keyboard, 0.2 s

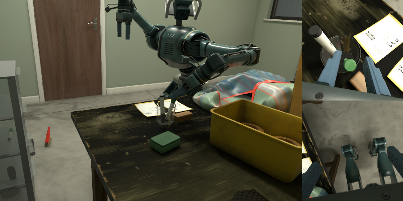R -145 136 1328, 0 100 0, -47 0 88, 110. L 112 323 917, -67 72 18, 36 10 93, 38. Camera 450, 2 36 93, 100 -5 0

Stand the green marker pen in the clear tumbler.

L> d1 s1 k2 q1 l7
